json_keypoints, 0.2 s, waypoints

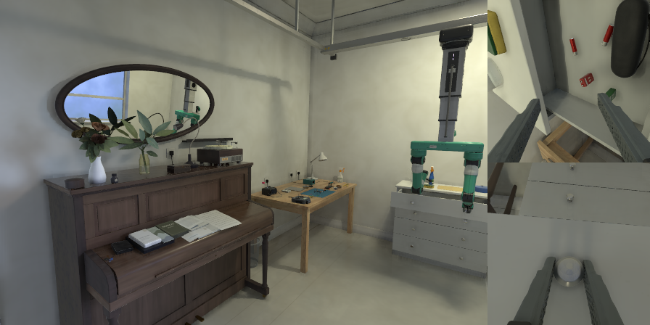R 285 -199 764, 77 1 -64, 0 100 1, 34. L 401 225 930, 66 24 -72, -74 0 -68, 73. Base. Camera -3040 -167 1554, 76 64 -13, 64 -77 0
{"right": {"points": [193.1, -200.1, 840.3, 285.5, -226.2, 763.4, 285.4, -172.0, 764.0]}, "left": {"points": [322.0, 196.7, 1016.4, 366.3, 225.3, 899.0, 435.1, 225.1, 962.0]}, "base": [0.0, 0.0, 0.000]}

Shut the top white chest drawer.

{"right": {"points": [200.7, -204.0, 841.5, 292.1, -214.1, 763.7, 292.1, -193.9, 763.7]}, "left": {"points": [321.6, 194.1, 1014.9, 365.8, 222.6, 897.3, 434.7, 222.5, 960.3]}, "base": [0.3, -0.5, -0.001]}
